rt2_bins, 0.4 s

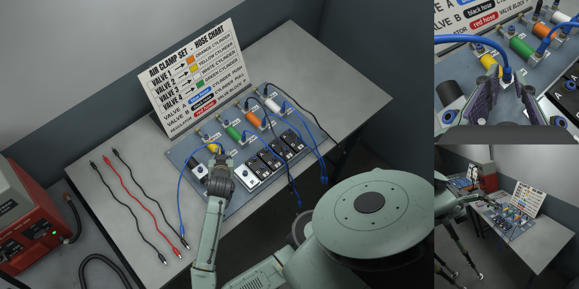R 660 -57 936, 55 -56 -62, -71 -70 0, 26. Base. Camera 134 390 2236, 38 -31 -87, -69 -72 -5

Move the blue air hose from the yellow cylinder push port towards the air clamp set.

0 110 147 147 130 128 128 200 128 128 128
